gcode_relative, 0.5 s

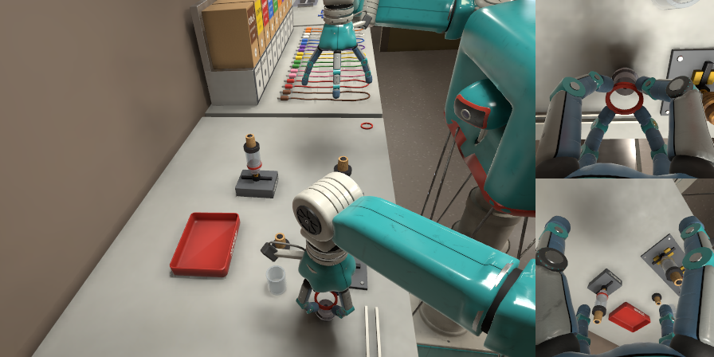R 416 -48 256, 0 0 -100, 0 100 0, 126, tips 0 -73 123, 72 0 123, 0 72 123, -72 0 123. L 426 390 60, 0 0 -100, 67 -75 0, 35, tips 0 24 123, 24 0 122, 0 -24 122, -23 0 122. Base. Camera 425 689 564, 19 -76 -63, -98 -16 -10

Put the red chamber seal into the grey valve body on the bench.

T2 G91 G1 X-0.2 Y-0.5 Z-11.6 A0.0 B0.0 C0.0 S20.0
